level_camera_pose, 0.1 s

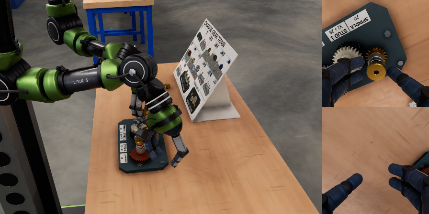R 0 538 614, 0 100 0, -79 0 61, 38, tips 0 -28 145, 12 27 146, -12 27 147. L -75 614 949, 1 100 -1, 42 0 91, 33, tips 0 26 146, 12 -24 147, -12 -25 147. Base. Camera 698, -1 53 85, 100 2 0
R500635403500600500421500561038t500500500i500500500m500500500 L481653487501600499542500591033t500500500i500500500m500500500 B500500500

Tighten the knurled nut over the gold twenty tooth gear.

L481653487500600500521500598033t500499500i500501500
